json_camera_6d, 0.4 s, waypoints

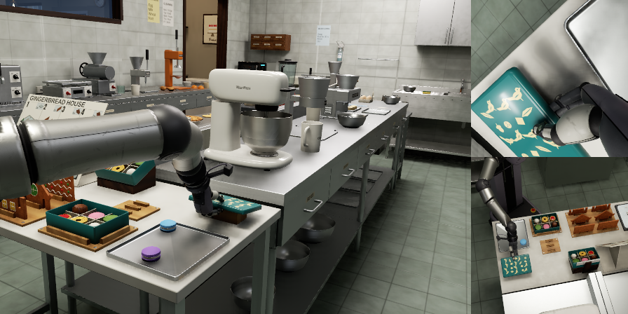R -40 125 1098, 45 10 89, -18 98 -2, 7, tips 13 31 105, 18 51 107, 3 50 105, -11 44 103. Base. Camera 441, 4 -97 -25
{"arm": {"position": [-0.040, 0.125, 1.098], "rotation": [0.876, 0.149, -0.459, -0.179, 0.984, -0.022], "gripper": 0.007, "thumb": [0.013, 0.031, 0.105], "index": [0.018, 0.051, 0.107], "middle": [0.003, 0.050, 0.105], "ring": [-0.011, 0.044, 0.103]}, "base": [0.000, 0.000, 0.000]}

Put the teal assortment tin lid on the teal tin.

{"arm": {"position": [-0.038, 0.109, 1.096], "rotation": [0.875, 0.146, -0.461, -0.114, 0.989, 0.096], "gripper": 0.000, "thumb": [0.013, 0.031, 0.104], "index": [0.018, 0.043, 0.105], "middle": [0.003, 0.042, 0.105], "ring": [-0.010, 0.043, 0.102]}, "base": [0.000, 0.000, 0.001]}
